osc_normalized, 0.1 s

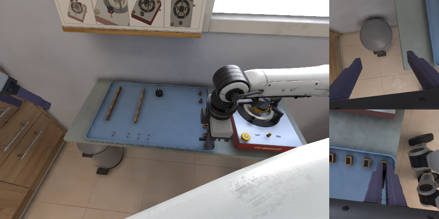R 304 -252 50, -3 -6 -100, -90 43 0, 7. L 590 286 144, 28 -13 -95, -44 -90 0, 93. Base. Head -20 52. Camera 141 -26 517, 58 -21 -79, -34 -94 0

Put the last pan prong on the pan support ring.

[0.002, 0.006, 0.018, 0.000, 0.000, 0.000, 0.93, 0.000, 0.000, 0.000, 0.000, 0.000, 0.000, -0.46, 0.000, 0.000, 0.000, 0.000, 0.000]
